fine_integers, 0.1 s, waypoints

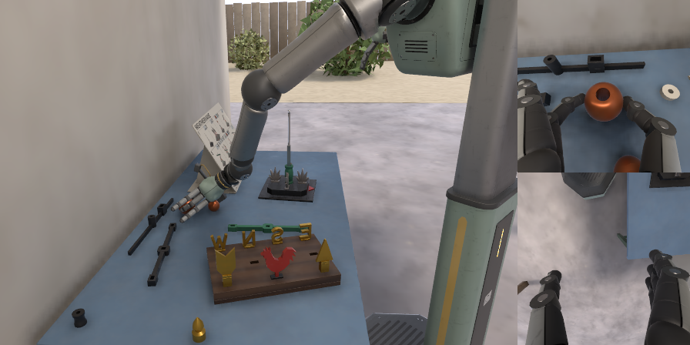R 460 -372 434, 0 0 -100, 76 65 0, 126, tips 0 -75 145, 23 74 147, 0 74 147, -23 74 147. L 630 461 30, 60 54 -60, 60 -79 -11, 51, tips 0 36 145, 23 -98 133, 0 -33 147, -23 -100 132. Base. Camera -440 1050 609, 71 -60 -36, -65 -76 -2
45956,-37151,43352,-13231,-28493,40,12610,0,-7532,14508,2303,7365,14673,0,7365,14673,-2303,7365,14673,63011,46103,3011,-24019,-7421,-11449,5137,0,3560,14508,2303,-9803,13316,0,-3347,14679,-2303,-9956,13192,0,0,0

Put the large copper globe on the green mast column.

45952,-37202,43339,-13232,-28494,40,12610,0,-7528,14510,2303,7360,14675,0,7360,14675,-2303,7360,14675,63010,46018,2949,-24056,-7407,-11430,3424,0,1668,14040,2303,-9273,13736,0,-561,13836,-2303,-9274,13741,-24,-16,-4
